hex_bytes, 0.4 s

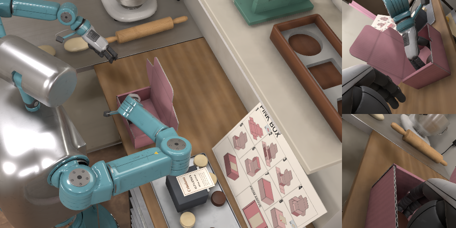R -72 1421 945, 1 100 0, 11 0 99, 45, tips 15 15 124, 21 75 125, 4 75 125. L -179 1292 1119, 28 95 11, -80 17 57, 36, tips 15 -21 124, 21 -72 125, 4 -72 125. Base. Camera 2353, 5 83 56, 100 -6 0

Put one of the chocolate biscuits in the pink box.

8007FF8098008008007CF7F876880C80487080B7FF84E80A8008008008008008009EF800800800800800800800800800800800800
